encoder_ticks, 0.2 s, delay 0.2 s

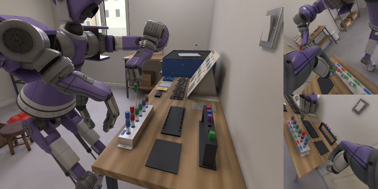R joints 97 102 -61 138 -88 54 -171, 376 -286 984, 0 0 -100, 87 50 0, 19, tips 15 30 125, 21 64 125, 4 64 125, -12 64 122. L joints 116 33 -76 115 110 -69 -31, 376 -30 1001, 2 -2 -100, 35 94 -1, 4, tips 15 -32 124, 16 -58 125, 7 -45 62, -10 -43 56. Torso joints 380. Base. Camera 588 -564 1190, -31 88 -37, 95 32 -2
3156,3203,1353,3615,1049,2665,106,19,15,30,125,21,64,125,4,64,125,-12,64,122,3373,2426,1187,3354,3295,1265,1699,4,15,-32,124,16,-58,125,7,-45,62,-10,-43,56,380,0,0,2048

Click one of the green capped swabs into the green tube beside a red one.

3155,3203,1352,3615,1047,2664,106,19,15,29,125,21,64,125,4,64,125,-12,64,122,3329,2436,1141,3364,3244,1310,1675,0,18,-50,118,19,-42,119,7,-44,63,-10,-42,56,380,0,0,2048
